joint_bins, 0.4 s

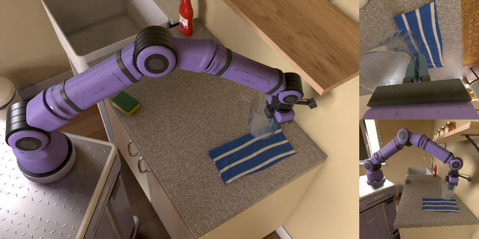R joints 64 54 -12 65 15 63 -18, 507 -803 173, 5 3 -100, -86 -50 -6, 6. Camera -277 -677 1239, 55 14 -82, 24 -97 -1

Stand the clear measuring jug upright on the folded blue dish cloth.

141 143 129 112 129 129 118 0
